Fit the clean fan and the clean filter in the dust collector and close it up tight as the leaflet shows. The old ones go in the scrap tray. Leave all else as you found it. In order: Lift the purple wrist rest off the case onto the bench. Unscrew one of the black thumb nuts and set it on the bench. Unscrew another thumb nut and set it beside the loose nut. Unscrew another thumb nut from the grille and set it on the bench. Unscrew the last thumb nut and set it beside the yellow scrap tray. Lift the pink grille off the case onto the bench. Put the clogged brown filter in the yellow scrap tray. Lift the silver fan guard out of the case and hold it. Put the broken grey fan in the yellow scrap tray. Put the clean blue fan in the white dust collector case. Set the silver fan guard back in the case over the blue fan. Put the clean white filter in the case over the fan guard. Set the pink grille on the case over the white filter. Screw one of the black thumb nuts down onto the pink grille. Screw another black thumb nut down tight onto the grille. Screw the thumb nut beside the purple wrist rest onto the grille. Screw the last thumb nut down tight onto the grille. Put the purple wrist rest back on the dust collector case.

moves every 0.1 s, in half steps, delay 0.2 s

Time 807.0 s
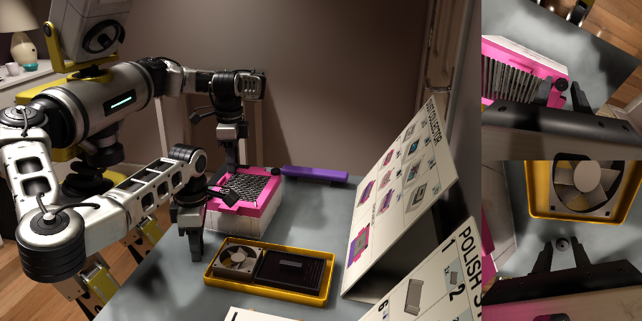C525 R468635429500600500499500400036e428582369 L488615488501600500512500599037e503580556

L500500500500438500500
L500500500500438500500
L500500500500438500500
L500500500500440500500
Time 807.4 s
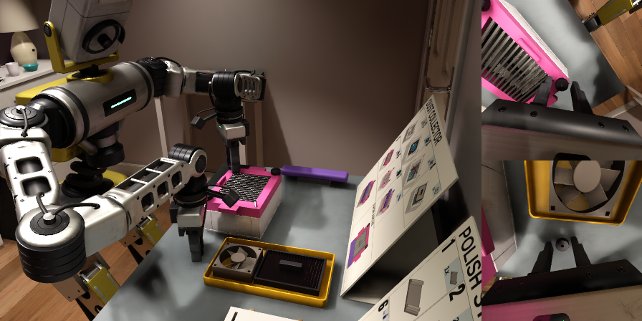C525 R468635429500600500499500400036e428582369 L488615488501600500467500594037e503581556

L500500500500440500500
L500500500500446500500
L500500500500470500500
hold
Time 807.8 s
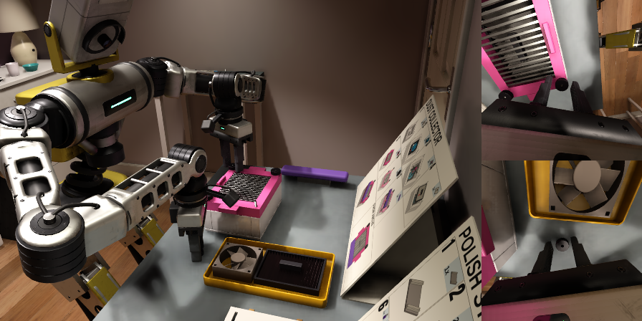C525 R468635429500600500499500400036e428582369 L488615488500600500429500570037e503581555

hold
L498500499500500500500
hold
L500500500
hold
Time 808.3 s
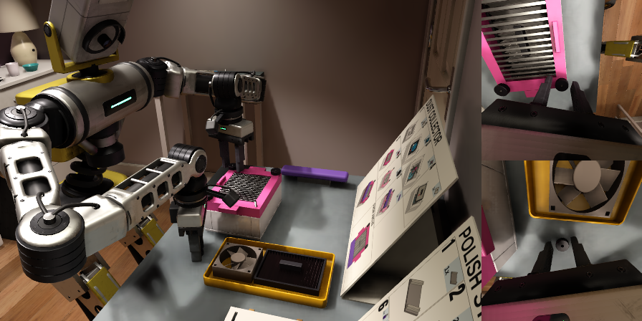C525 R468635429500600500499500400036e428582369 L488615488500600500423500564037e502582555

hold
L500500500500500500496
hold
L500500500500500500496
hold
L500500500500500500496
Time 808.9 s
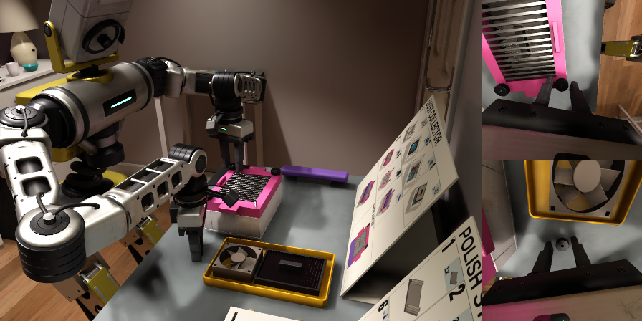C525 R468635429500600500499500400036e428582369 L488615488500600500423500564033e503582555

hold
L500500500500500500496
hold
L500500500500500500496
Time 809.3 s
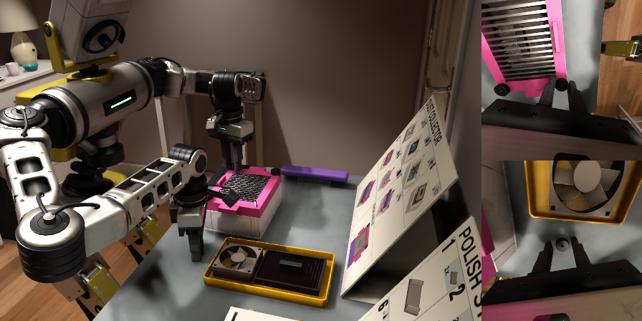C525 R468635429500600500499500400036e428582369 L488615488500600500423500564025e503582555

hold
L500500500500500500496
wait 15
L500500500500502500500
L500500500500510500500
L500500500500520500500
L500500500500522500500
L500500500500522500500
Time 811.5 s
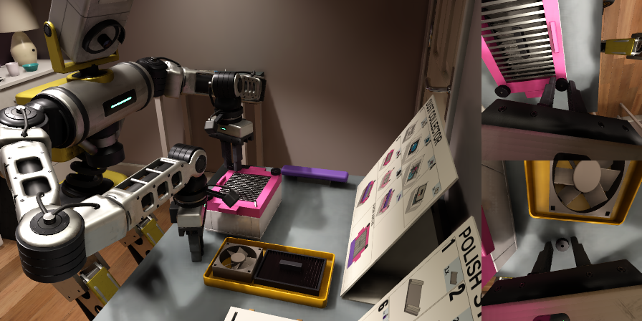C525 R468635429500600500499500400036e428582369 L488615488500600500427500568023e503582555

L500500500500522500500
L500500500500522500505
L500500500500522500500
L500500500500520500500
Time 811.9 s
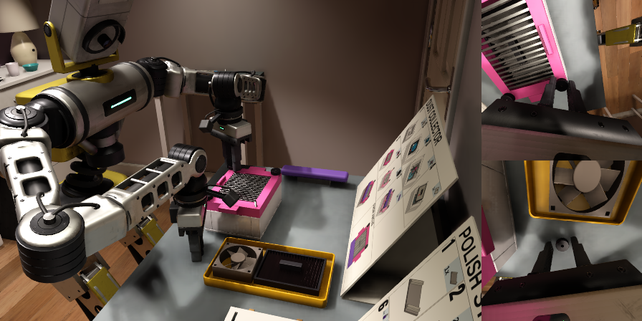C525 R468635429500600500499500400036e428582369 L488615488500600500439500579022e503581555

L500500500500522500500
L500500500500524500500
L500500500500498500500
hold
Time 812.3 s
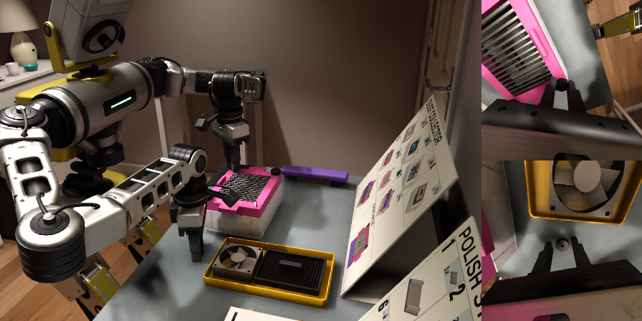C525 R468635429500600500499500400036e428582369 L488615488500600500452500588022e503581555

hold
hold
hold
L500500500500498500515
hold
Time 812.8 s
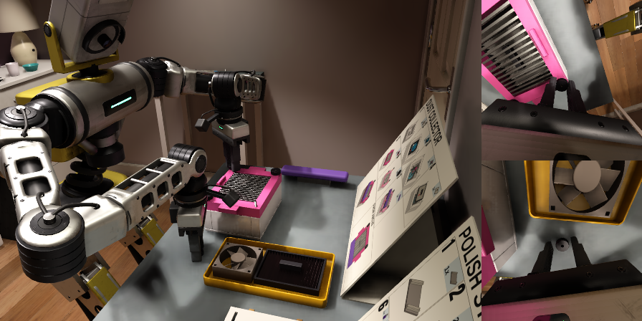C525 R468635429500600500499500400036e428582369 L487615488500600500450500587022e503581555

hold
hold
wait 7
L500488500500502500500
L499478502500504500500e508482498
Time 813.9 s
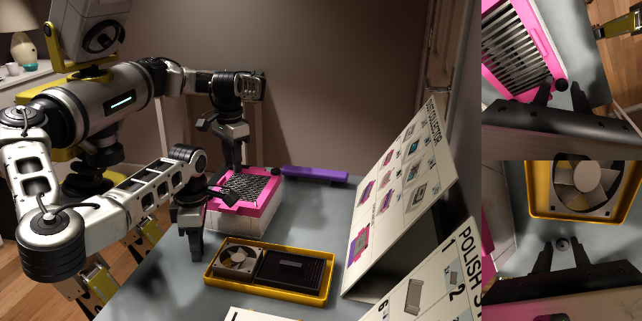C525 R468635429500600500499500400036e428582369 L487615488500600500449500586037e503581555

L505470503500506500500e509466505
L515470506499508502500e503458515
L539482513499518502500e495456529
L561502518500528500505e490464538
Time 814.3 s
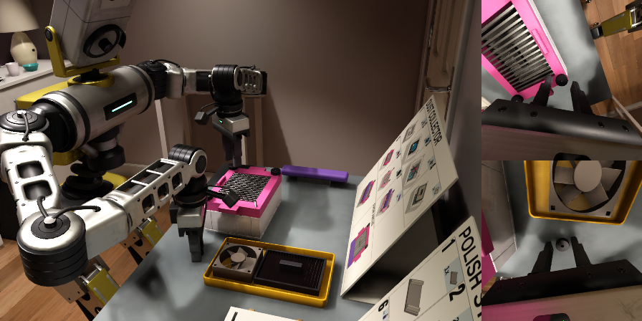C525 R468635429499600500499500400036e428583369 L488610489500600500452500588037e504577555

L572510523500532500500
L573510525500532500505
L573510525500532500500
L575508522501532498505
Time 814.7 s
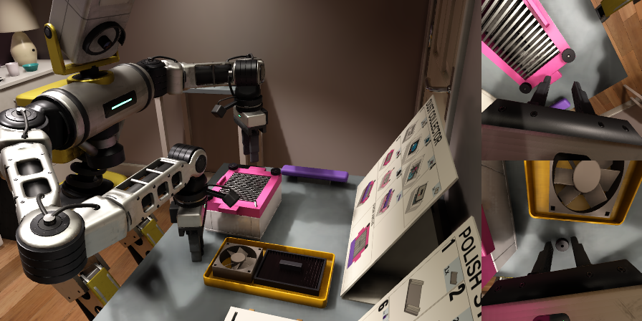C525 R468635429500600500499500400036e428582369 L501610493500600500471500596047e502570562

L573510521501534498500
R500500500500500500496 L570512522500534500506
L572510523500532500500
R500500500500500500496 L577508523499532497500
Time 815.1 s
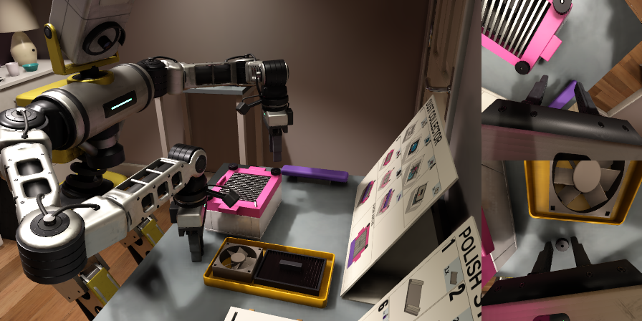C525 R468635429500600500499500400036e428582369 L518612498500600500495500600058e501571566

L578508521499532497500
R500500500500500500496 L573508521500532500500
L561520514500530500500
R500500500500500500496 L546534508501524498500
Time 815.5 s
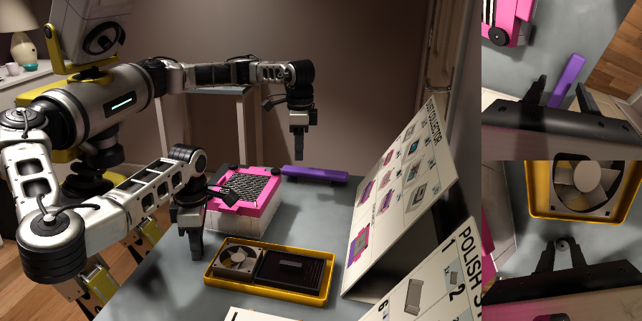C525 R468635429500600500499500400023e428582369 L534614502500600500519500598058e501571566

L529554505501516498500
R500500500500500500496 L514564503
L502564504500504500500
L496554502
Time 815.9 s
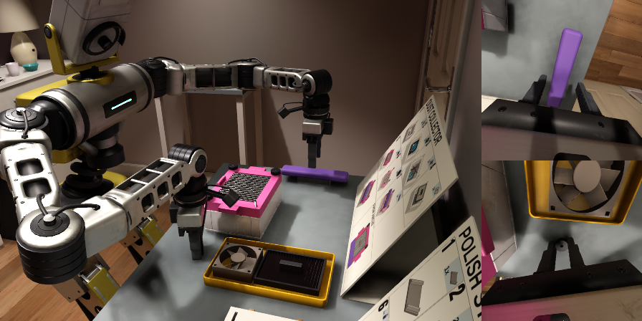C525 R468635429500600500499500400023e428582369 L543623504500600500534500594058e502573563

R500500500500500500505 L497542501
L500530500
L501516498
L500504500500502500500
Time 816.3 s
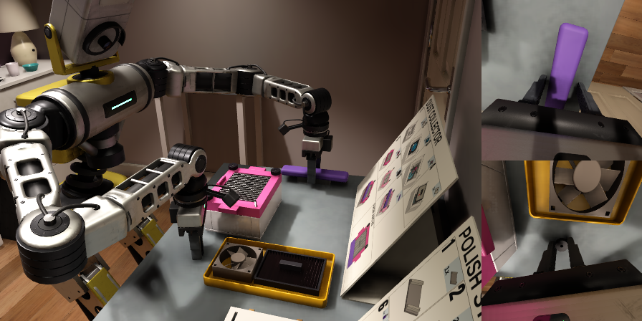C525 R468635429500600500499500400023e428582369 L543634505500600500535500593058e501578563

hold
hold
R500490500 L500500500
R500478500
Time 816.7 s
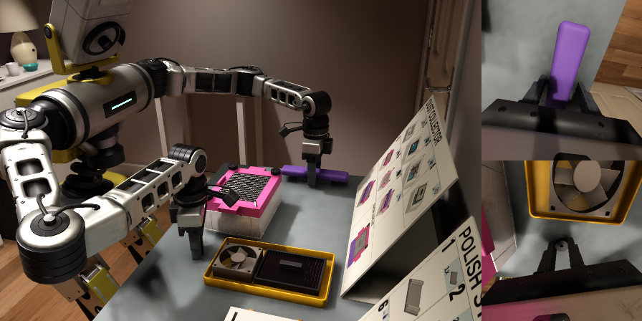C525 R468635429500600500499500400023e428582369 L543635505500600500536500593058e501579563

R500464500
R498454499 L499502497
R499444502
R502436501
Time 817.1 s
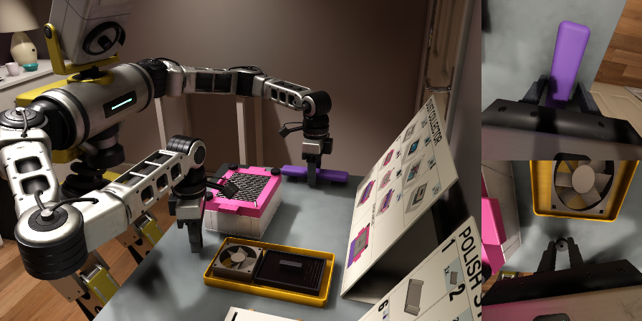C525 R468629429500600500499500400023e429580369 L543635505500600500536500593058e501579563

R505434503 L500500500
R510438503
R523450508e524464511 L498500499
R536464514e530460517
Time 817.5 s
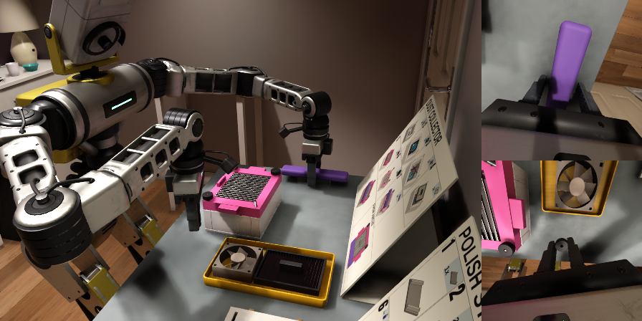C525 R469616430500600500499500400023e431574369 L543635504500600500536500593058e501579563

R551478520 L501500498
R562488524
R569496525
R569496525
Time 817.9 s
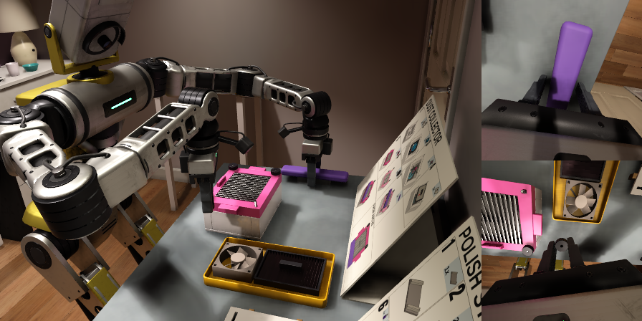C525 R478609433499600500499500400023e437567373 L543635504500600500536500593058e501579563

R568494527
R565494528
R555496524
R543498518 L501500498
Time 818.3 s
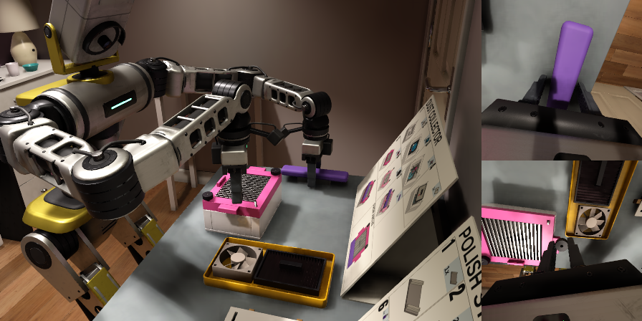C525 R493607439499600500499500400023e447566382 L543635504500600500536500593058e501579562

R526506510
R511514504
R503512499
hold
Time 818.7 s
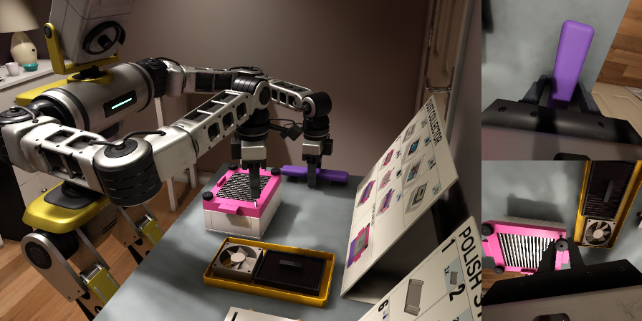C525 R501608442499600500499500400023e453565389 L543635504500600500536500593058e501579562

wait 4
R500502500
R499504502
R499504502
R499504502
